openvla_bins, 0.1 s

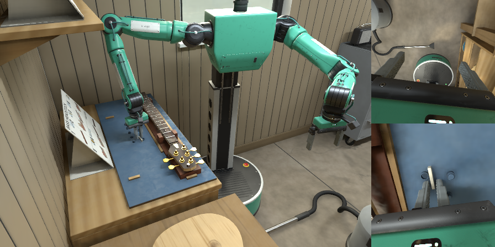R -247 65 1433, 2 85 52, -84 30 -46, 14. L 541 82 1060, 2 85 53, -98 12 -16, 110. Base. Camera 833, -2 -85 -52

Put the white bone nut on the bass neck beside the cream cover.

128 128 128 128 128 128 0 128 128 128 128 128 128 255 128 128 128
